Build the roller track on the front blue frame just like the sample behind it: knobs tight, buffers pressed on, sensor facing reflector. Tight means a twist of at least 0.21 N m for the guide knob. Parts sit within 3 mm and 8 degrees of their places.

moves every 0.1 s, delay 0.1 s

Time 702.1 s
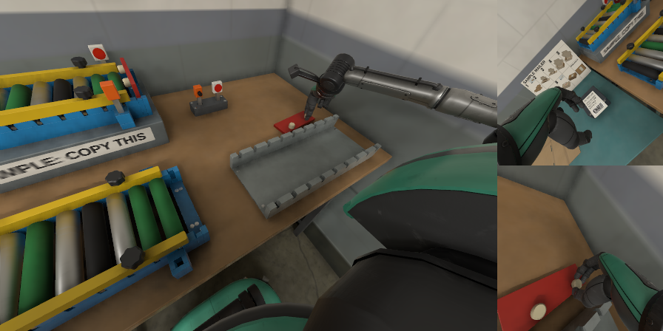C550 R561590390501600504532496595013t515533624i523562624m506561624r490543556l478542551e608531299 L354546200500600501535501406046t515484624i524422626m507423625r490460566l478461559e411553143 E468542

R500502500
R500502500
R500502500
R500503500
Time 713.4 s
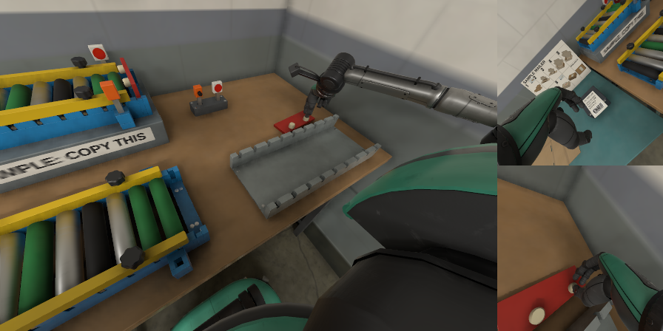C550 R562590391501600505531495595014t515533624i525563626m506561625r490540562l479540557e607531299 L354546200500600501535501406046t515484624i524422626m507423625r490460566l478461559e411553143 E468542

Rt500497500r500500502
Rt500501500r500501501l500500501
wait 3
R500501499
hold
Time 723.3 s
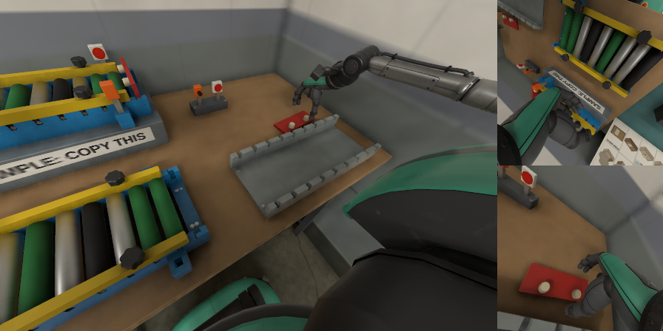C550 R556585389500600501460499592076t515501625i524592626m506593625r490540566l479539559e610527295 L400536279421558519440434455042t515482624i521425625m504425625r487424622l472422609e384511193 E468542

R497502500500490500500 L526504519496514506500
R497501500500490501500 L527505520496514506500e506487527
R497500499499490501500 L528505520496515506500
R498500499499492500500 L528506519495515506500
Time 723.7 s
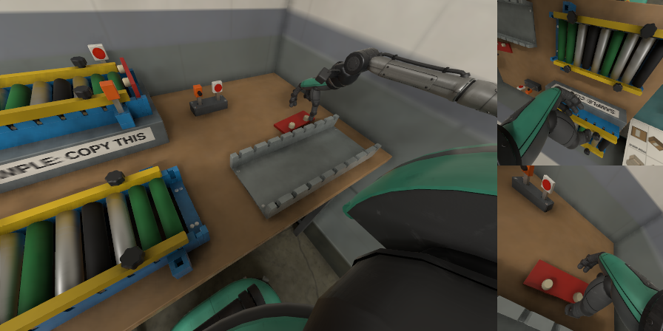C550 R554586389500600500446499584076t515501625i524592626m506593625r490540566l479539559e609528296 L412538289421552532439425473042t515482624i521425625m504425625r487424622l472422609e385506205 E468542

R498500499500494500500 L528507518495514506500
R499500500500496500500 L528507517496514507500
L527507515496514507500e512492525
L527508514496515506500e513492524
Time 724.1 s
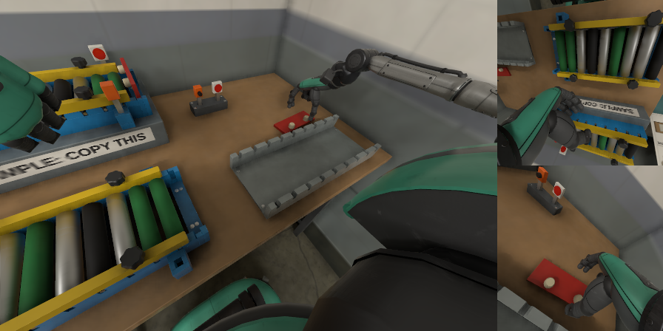C550 R553586389500600500438500578076t515501625i524592626m506593625r490540566l479539559e609529297 L424541297424547545444418492042t515482624i521425625m504425625r487424622l472422609e390502218 E468542

L529508513496515506500
L530507512496515506500
L530510512496515505500
L529510513496515505500
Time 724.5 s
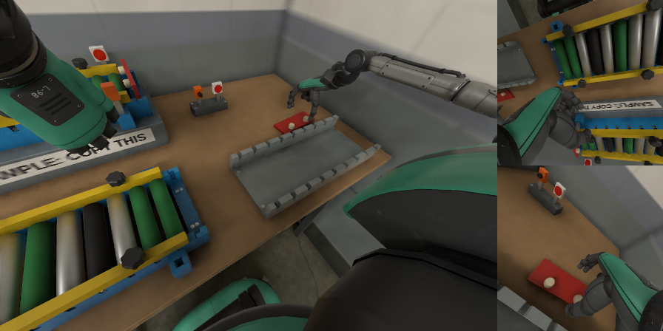C550 R553587389500600500438500578076t515501625i524592626m506593625r490540566l479539559e609529298 L437544304431544558452413509042t515482624i521425625m504425625r487424622l472422609e395500230 E468542

L529510512496515505500
L529510510496515505500e517496520
L528510508496515506500
L528510507496515506500
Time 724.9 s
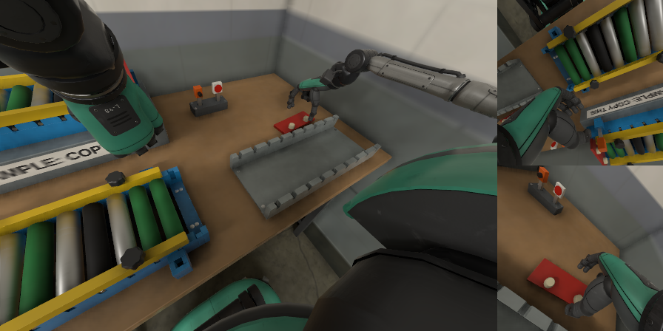C550 R553587389500600500438500578076t515501625i524592626m506593625r490540566l479539559e609529297 L450549310443543570463410524042t515482624i521425625m504425625r487424622l472422609e403499240 E468542

L530510507496515505500
L531510508496515505500
L531510508496515505500
L530510508497515505500
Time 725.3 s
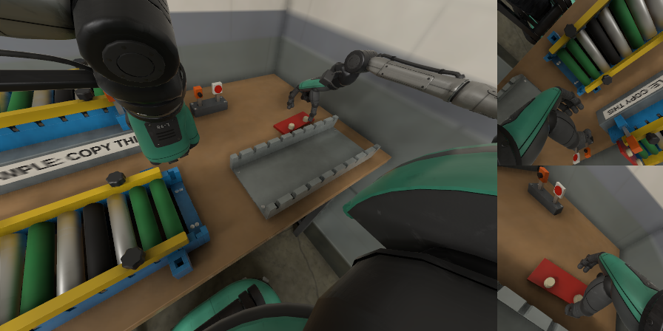C550 R553587389500600500438500578076t515501625i524592626m506593625r490540566l479539559e609529297 L464554314455543578478410537042t515482624i521425625m504425625r487424622l472422609e411500248 E468542

L527507508497513505500
L523505506497511504500e518499511
L517504504498509503500
L511502502499506502500
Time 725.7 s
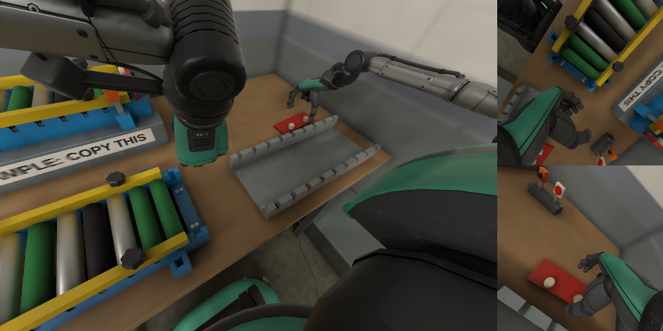C550 R553587389500600500438500578076t515501625i524592626m506593625r490540566l479539559e609529297 L476557317468544584492411544042t515482624i521425625m504425625r487424622l472422609e419500255 E468542

L505500501
L502500500
hold
hold
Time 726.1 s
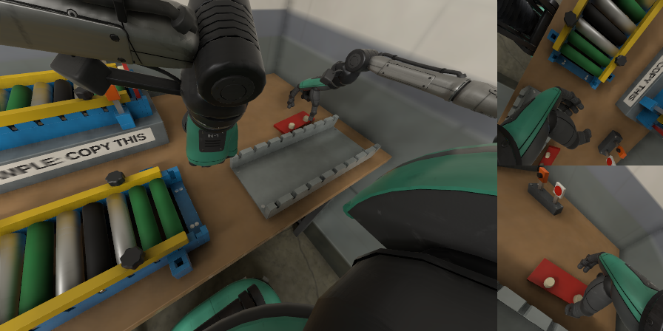C550 R553587389500600500438500578076t515501625i524592626m506593625r490540566l479539559e609529297 L480558318472545585496411546042t515482624i521425625m504425625r487424622l472422609e422500256 E468542

R500501500t500502500i500498500m500497500
R500503500i499500500m500499500
R500505501t500507500i499497500m500496499r500500498l500500499
R500506501t500499500i500501500m501500500r499500500l500500501
R501507500t500504500i500497500m500497500r500500499l500499500
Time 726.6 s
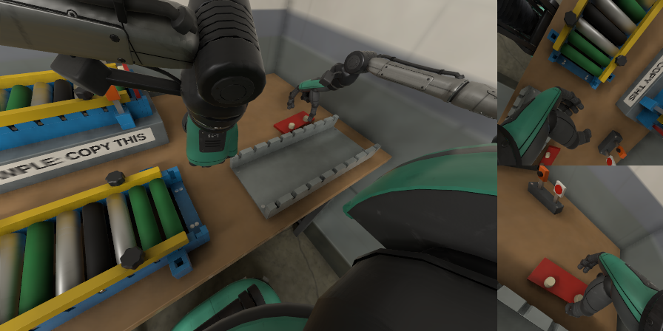C550 R553588389500600500438500578072t515504625i523591626m506590625r490540566l479539559e609530298 L480558318472545585496411545042t515482624i521425625m504425625r487424622l472422609e422500256 E468542

R501508500t500499500i501500500m500500501r500500501l500500501
R501507500
R500506500i500501500m500501500
R500504500
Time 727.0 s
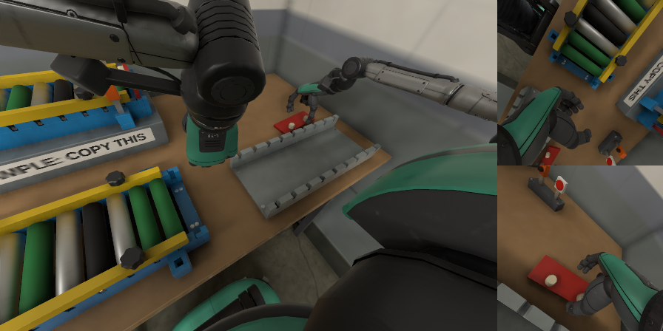C550 R554591389500600500438500578070t515505625i524590626m506589626r490540566l479539560e608530298 L480558318472545585496411546042t515482624i521425625m504425625r487424622l472422609e422500256 E468542

R500503499
hold
hold
hold
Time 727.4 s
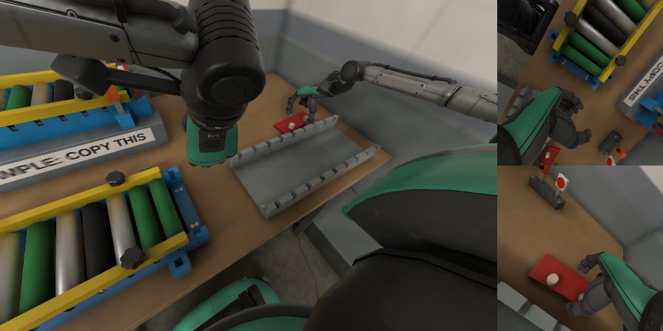C550 R554593389500600500438500578070t515504625i524590626m506590625r490540566l479539560e608530298 L479558318472545585496411545042t515482624i521425625m504425625r487424622l472422609e421500256 E468542

R500500500
R500501500
R500503500
R500503500
R500503500
R499502500
